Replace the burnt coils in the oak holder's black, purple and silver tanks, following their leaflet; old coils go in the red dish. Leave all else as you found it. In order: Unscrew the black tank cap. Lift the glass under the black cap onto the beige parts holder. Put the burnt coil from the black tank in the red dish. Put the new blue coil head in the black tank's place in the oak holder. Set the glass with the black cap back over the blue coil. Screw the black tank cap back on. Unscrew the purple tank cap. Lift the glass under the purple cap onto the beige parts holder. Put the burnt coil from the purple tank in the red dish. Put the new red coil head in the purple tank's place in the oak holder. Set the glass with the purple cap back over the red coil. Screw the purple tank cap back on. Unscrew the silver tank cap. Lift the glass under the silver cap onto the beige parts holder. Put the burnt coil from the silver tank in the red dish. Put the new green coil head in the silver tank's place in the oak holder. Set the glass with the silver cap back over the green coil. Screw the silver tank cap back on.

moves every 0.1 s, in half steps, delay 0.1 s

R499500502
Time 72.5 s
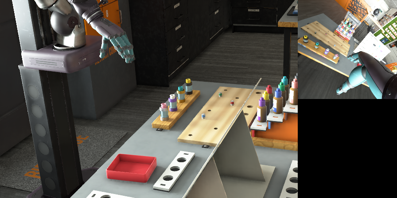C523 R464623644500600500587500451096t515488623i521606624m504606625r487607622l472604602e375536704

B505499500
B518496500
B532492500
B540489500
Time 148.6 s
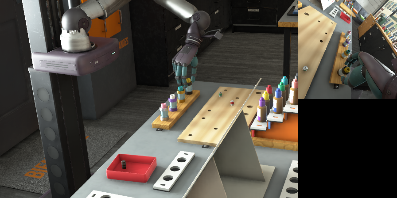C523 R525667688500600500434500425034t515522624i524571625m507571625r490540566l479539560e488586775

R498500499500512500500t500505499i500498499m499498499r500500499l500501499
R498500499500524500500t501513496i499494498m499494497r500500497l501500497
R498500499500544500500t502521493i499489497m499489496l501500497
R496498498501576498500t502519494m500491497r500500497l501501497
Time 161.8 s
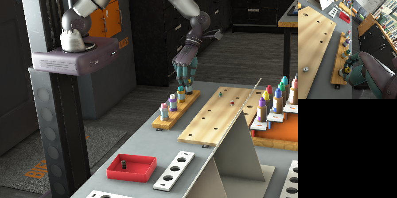C523 R525668688501600499426500433021t512529624i524564625m507565625r490543555l478542551e486553738

R495498502504642502500
R497498501500468500500t511521493m499490496
hold
R497496501
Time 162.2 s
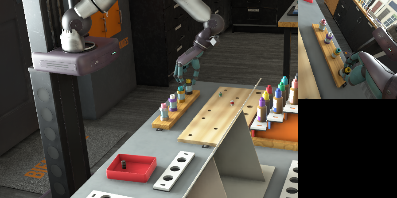C523 R525668688501600499405501470020t516529624i523564625m505564624r490543555l478542551e493560730

Rt502520493i498489497m500493498
hold
Rt498512497i499493498m501497499
Rt500502500i501499500m501499500
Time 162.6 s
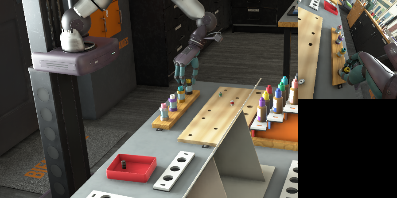C523 R525668689501600499416500446020t522530624i523566625m505563624r490543555l478542551e489556736

R500496496t500498500i501502500m500502500
Rt501497500i500504500m500504500
R498488499t500493500i500508500m500507500r500499501l500499501
R497470501t497490500i500509500m501512500r500499502
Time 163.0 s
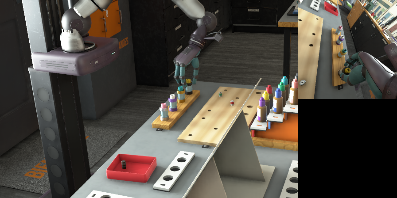C523 R525668688501600499416500446027t522526624i523569625m505566625r490543556l478542551e489556736

R495450496500504500500t495492500m501509500r500498506l501498505
R488438477500514500500t495496500m501505500r500499504l501499504
R475440447500530500500r500499507l501498504
R457456409500552500500t498499500r500499505l501499503e502492437
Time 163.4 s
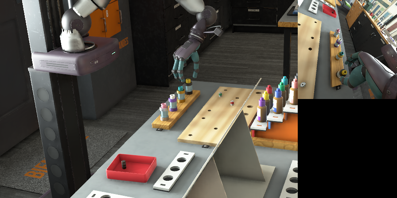C523 R525661686501600499414500449044t517517624i523577625m506577625r490541561l478539556e486553735

R445474377500570500500r500499503l500500502
R436490360500580500500r500500502l500500501
R436500358500580500500l500500501
R440510370500574500500l500500501
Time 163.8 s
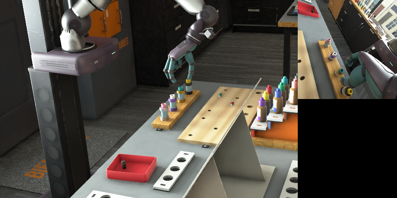C523 R517656668501600498402500483045t516517624i523577625m506577625r490540566l478539558e487553724

R449524394500562500500l500501501
R463544431501542498500
R479556464
R490556487
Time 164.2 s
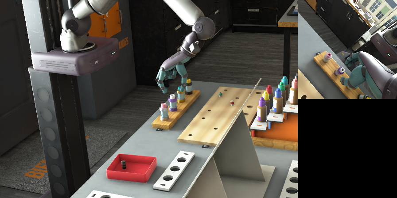C523 R509661652500600499401500515045t515517624i523577625m506577625r490540566l478539559e491559710

R495544496500502500500
R496526498
hold
hold
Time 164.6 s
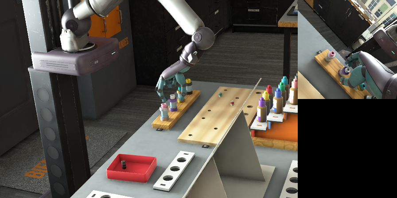C523 R509668651500600499401500517045t515517624i523577625m506577625r490540566l478539559e494564707

R497500501
R497500501
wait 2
R497500501500496500500t500509500i500491500m500491501
R497498503500494500500t500512500i500488500m500489501
R497498503500490500500t500511500i500488500m500488500
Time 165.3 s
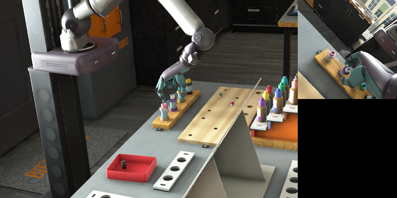C523 R509668651500600499401500517041t515519624i523574625m506575625r490540566l478539559e494564707

R497498503500486500500t500502499i500498499m500498499
R497500501500470500500t500508498i500497499m500496498r500500498l501500499
R498500499500448500500t501516495i499493498m500493497r500500497l501500497
R497498501500414500500t501520494i499491498m500491497r500500497
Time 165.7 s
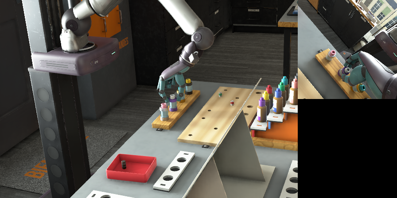C523 R509668652500600499400500509024t516527624i524566625m506566625r490540566l479539559e494563709

R496498500500384500500r500500497l501500497
R496498500500364500500t500519494i499491497m500491497r500500497e459438563
R496498498500354500500r500500497l500500498
R496498498500350500500r500500497l500500498
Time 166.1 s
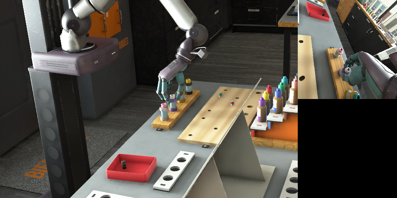C523 R509668652501600499410501457021t517528624i524564625m506565625r490540562l479539555e490557717

R496498498498350499500
R496496498498350499500r500501497l500501498
R496498498498350499500
R496498498500350500500
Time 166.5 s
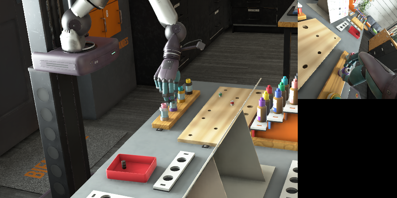C523 R508668652501600500470500405021t516528624i524563624m506564625r490540559l479540553e482547724

R496498500500350500500m500494498r499501499l500501499
R495498502500350500500e532532497
R495498502501350498500e538538464
R496498500501350498500t500521493r500501499l500501499
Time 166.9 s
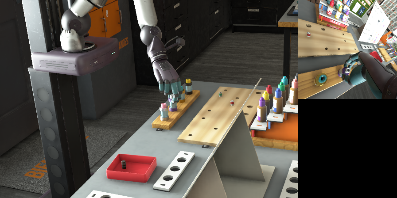C523 R508668652500600501549501413021t516528624i524563624m506564625r490542557l478541552e482547727

R496498498501350498500
R496498498501350498500e522538392
R496500498501350498500
R496500498503350499500
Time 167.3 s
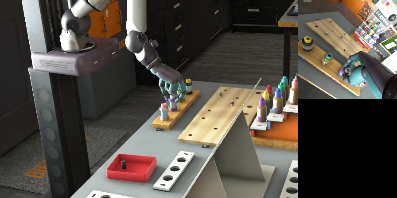C523 R508668652499600501597501476021t515528624i524563624m506564625r490542556l478542551e486552714

R496500498503350499500
R497500497503350499500
R497500497503350499500
R497500497502350501500
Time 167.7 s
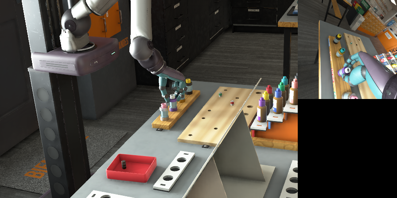C523 R508668652499600500584501554021t515528624i524563624m506564625r490542556l478542551e489560701

R496500498502350501500
R498500499502350501500
R498500499502350501500
R498498499500350500500
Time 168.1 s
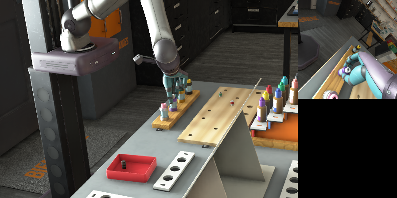C523 R508668652499600499518501598021t515528624i524563624m506565625r490542556l478542551e493568696

R498500499499350502500t503520494m500492497r500501500
R498500499499350502500
R499500502499350502500e536524601
R497500501499350502500e541540639
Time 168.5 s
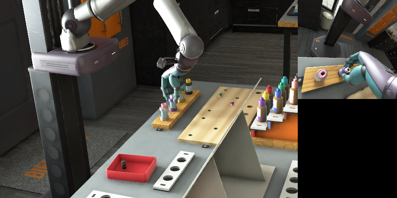C523 R508668652500600499440501580021t515528624i524563624m506564625r490543556l478542551e497572702

R497500501499348502500e541558674
R497500501499348502500e529572690
R497500501499356502500e513576687
R498498499499394502500e503564641
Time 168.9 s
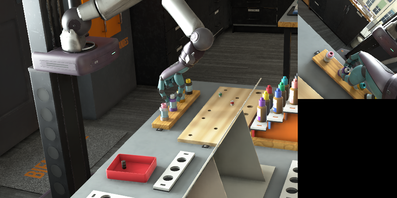C523 R508668652501600499401501512021t517528624i524563624m506563624r490543556l478542551e503579725

R498498499497438501500t498521493m500495498
hold
hold
hold
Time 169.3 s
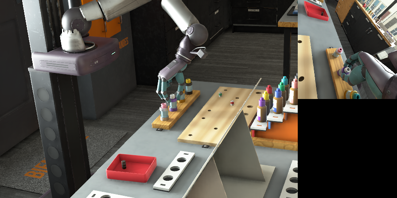C523 R508668652501600499406501466021t518528624i524564625m506564625r490543556l478542551e503586742

hold
R496500498500510500500t499510497i499495499m500497499
R498500499500524500500t501500500i500499500m500499500
R499500497500562500500t500498500i500502500m500502500
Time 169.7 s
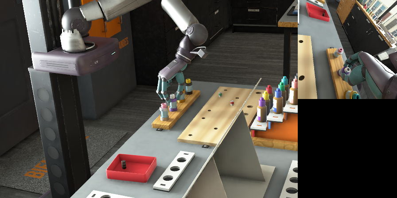C523 R508668652501600499406500466021t517528624i524564625m506564625r490543556l478542551e503586743

R499500497498598499500t500497500i500504500m500504500
R500500496498626499500t499492500i500509500m500510500r500499502l500499501
R500500496499640497500t498492500i499509500r500500504l501497503
R499500497501644498500t498495500i499506500r500499504l500499504
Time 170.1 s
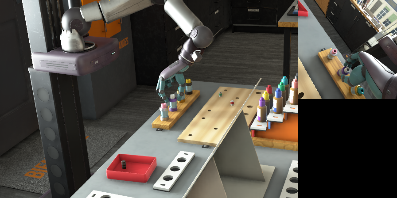C523 R508668652500600498400500508031t517523624i524569625m506569625r490543557l478542551e506590732

R499500497501646498500r500497504l500500505e488474370
R499498497503646499500r500497504l501499504e471444373
R499498497503646499500r500498504l501499504e460424384
R499496497501646498500r500500502l501499503
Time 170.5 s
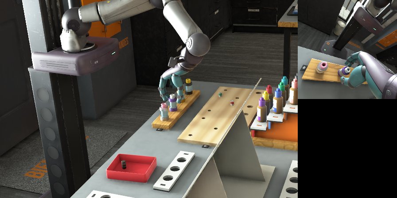C523 R509668652499600498434501576042t515518624i524575625m506575625r490540562l478540557e505588713

R498496499501646498500r500500502
R500496500501648498500r500501501
R501498498501648498500r500501501
R501498498501648498500
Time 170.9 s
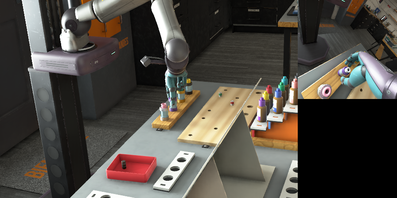C523 R508668652498600499507501600042t515518624i523575625m506575625r490540565l479539559e500578702

R499498497501646498500
R497498497501646498500
R496498498498646499500e486452562
R496498498498646499500
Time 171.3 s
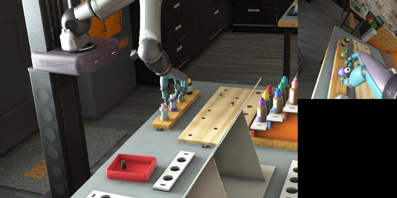C523 R509668651498600501577501564042t515518624i523575625m506575625r490540566l479539560e497570704

R496498500498644499500
R496498500500644500500e488464611
R496498500500644500500
R496498498500646500500
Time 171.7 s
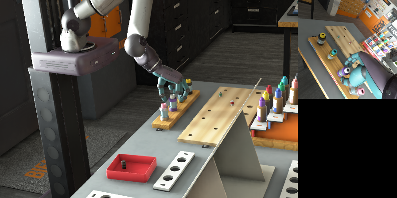C523 R509668651499600502600501491042t515518624i523575625m506575625r490540566l479539560e494563717

R496498500497642501500e470472616
R496498500497618501500
R496498500497588501500
R496498498497566501500
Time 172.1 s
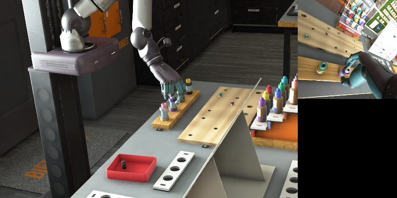C523 R508668652501600503566502425042t515518624i523575625m506575625r490540566l479539560e491558734

R498500499497554501500
R498500499497550501500
R501498498497554501500e426420390
R502494496498568499500e425428373
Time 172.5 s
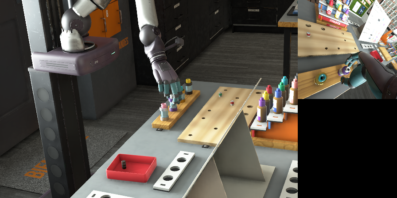C523 R508669652501600502536501407042t515518624i523575625m506575625r490540566l479539560e485551733

R502492496498584499500
R498494499500600500500
R497498503501618503500e514516449
R496500505502632501500
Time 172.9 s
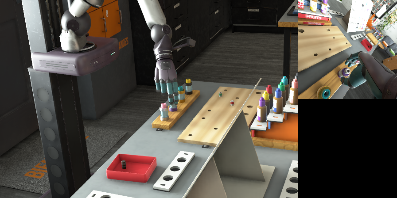C523 R509668651503600500495500400042t515518624i523575625m506575625r490540566l479539560e476542717

R496500505504640502500
R495502506502644501500
R496502505502644501500e548564447
R498502504502644501500
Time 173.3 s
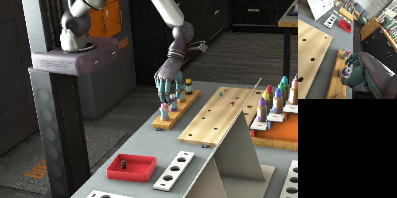C523 R508668651502600498430500429042t515518624i523575625m506575625r490540566l479539560e482548711

R497500501502644501500
R498500499502624501500
R499500497502584501500
hold
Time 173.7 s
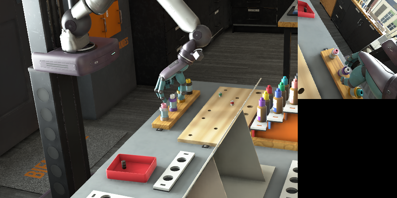C523 R509668652501600498400501498042t515518624i523575625m506575625r490540566l479539560e487558701

hold
R496500498
hold
hold
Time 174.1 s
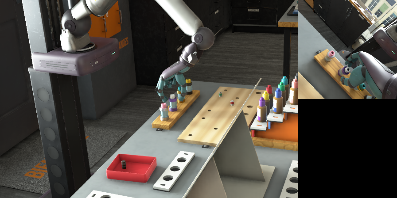C523 R509668652500600498401500517042t515518624i523575625m506575625r490540566l479539560e488560699

hold
R498498499500496500500t500510500i500490500m500490500
R498498499500494500500t500512500i500489500m500489500
R498498499500490500500t500511500i500490500m500493500
R498498499500486500500t500503500i500496500
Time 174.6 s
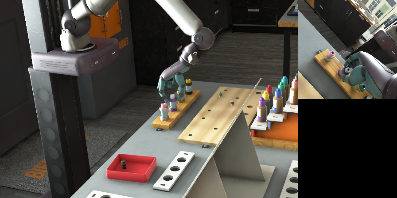C523 R509668652500600498401500515024t515527624i524566625m506566625r490540566l479539560e488560699

R498498499500470500500t500502499i500500499m500497499
R497498501501448498500t501510497i499496499m500494498r500500498l500500498
R497498501500414500500t501514496i499494498m500492497r500500497e483462538
R498498499500384500500t500513496r500500497l501500497
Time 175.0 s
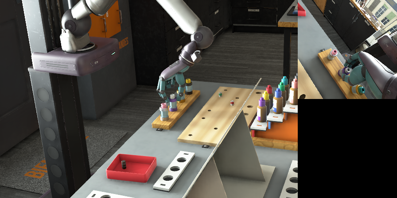C523 R509668652501600499400501491022t517528624i523564625m506565625r490540564l479539558e487557702

R498498499500364500500t499515496i499493498m499492497r500500497
R498498499500354500500t499517495m499491497r500500497l501501497
R497498501500350500500t500520494i499493498r500500497
R496498500498350499500t500521493i499493498m500491496r500500497l500500498e446444542
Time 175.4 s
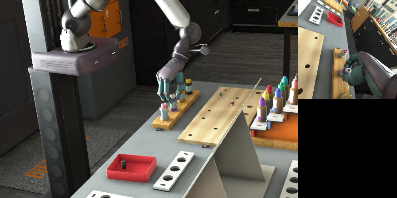C523 R509668651501600500427501432021t516528624i523563624m506564625r490540561l479540555e483550709

R496496498498350499500r500501497l500500498
R496498498498354499500m500491497l500500498
R495500502500378500500
R492502503502406501500t499522494i500496499m500493498r499501499l500501499
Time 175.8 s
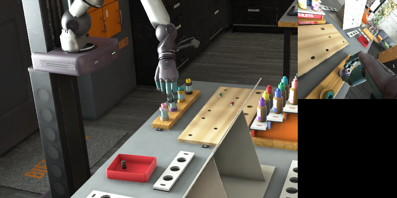C523 R509668651502600500499500400021t516526624i523561624m505562624r490541558l479540553e476542715

R490502502504430502500e576574634
R493498501501440503500e580592625
R494496499500442500500t498520493i498494498m500491496r500501499l500501499
R495498496498422499500
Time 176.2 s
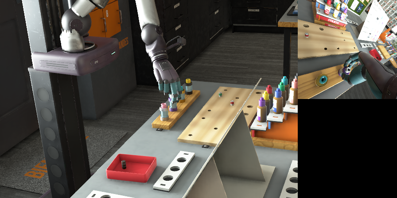C523 R508668652500600502539502408020t518529624i524564625m505565625r490542557l478541552e483549732

R495498496499396497500t496518494i498491498m500489496r500501499
R496498494499370497500
R496498494499356497500
R496500494499352497500
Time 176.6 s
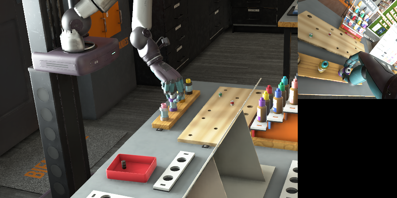C523 R509668652499600502587502451020t516529624i524563625m505565625r490543556l478542551e493561729

R495500496499350497500
R496498494501350498500e515542382
R496498494501350498500
R498498495503350499500
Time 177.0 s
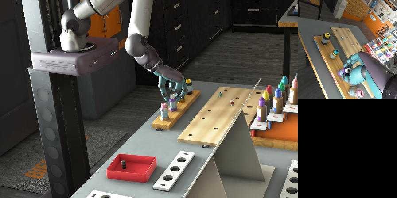C523 R508668652498600501598502521020t516528624i523562625m505564625r490543556l478542551e495564715

R498498495503350499500
R498500495503350499500e517558451
R500498496503350499500
R500498496500350500500
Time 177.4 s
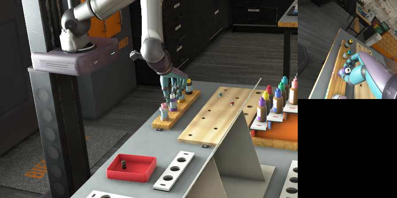C523 R508668652498600500552501585020t516528624i524563625m505564625r490543556l478542551e497571703

R501498498500350500500
R501500498500348500500t497520493i499494497
R501500498502348501500
R503500499502348501500
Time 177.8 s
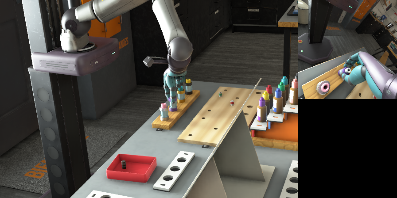C523 R508668651499600498474501596020t515528624i524562624m505565625r490543556l478542551e500578703

R502500501500350500500e522520589
R502500501500350500500
R501500503499348502500e512512630
R501500503499348502500e510534655
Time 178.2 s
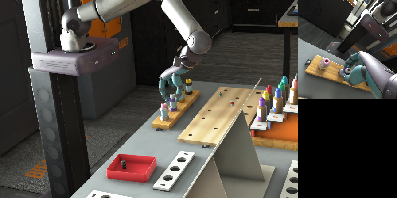C523 R508668651501600498412501547020t515528624i524562624m505564625r490543556l478542551e503581714

R501500503499348502500e502552672
R500500504499380502500e497552643
R498500504499424502500
hold
